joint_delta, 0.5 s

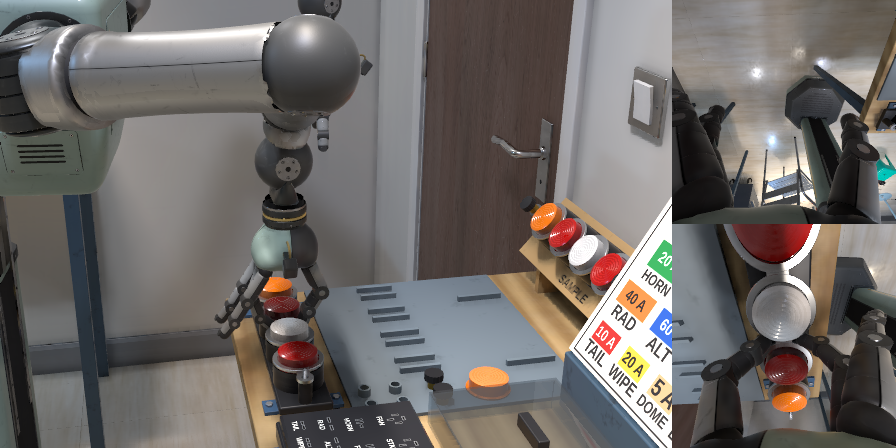R joints 102 34 -116 134 -69 -6 0, 358 -145 52, 0 0 -100, -99 -11 0, 27, tips 0 -24 145, 23 89 140, 0 21 146, -23 89 140. L joints 137 55 -133 121 -75 20 -121, 447 318 194, 0 0 -100, 0 -100 0, 126, tips 0 76 145, 23 -100 131, 0 -74 147, -23 -100 131. Torso joints 756. Base. Camera 305 -1280 646, 10 92 -37, 99 -11 1

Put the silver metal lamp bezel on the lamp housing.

R498500499500501498499502t500499500i500501500m500501500r500501500 Lt500500500i500497497r500497497 B500500500
